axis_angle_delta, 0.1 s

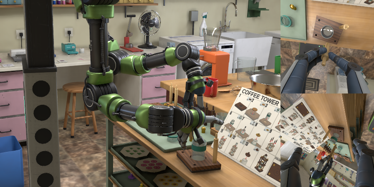R 379 -442 226, 57 54 -62, -81 22 -55, 126, tips 0 -75 146, 12 74 147, -12 74 147. L 441 -240 223, -1 5 -100, 19 -98 -5, 5, tips 0 10 144, 12 -9 146, -12 -15 146. Base. Camera -198 -1606 725, 28 92 -27, 96 -29 2

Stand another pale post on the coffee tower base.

right position: 0.0 0.0 0.0; rotation: -0.56 -0.81 0.16 0.1
left position: 0.0 -4.0 -3.2; rotation: 0.05 0.04 -1.00 1.5; gripper: 0.0; thumb: 0.0 -1.6 -0.8; index: 0.0 1.3 -0.6; middle: 0.0 1.9 -0.9
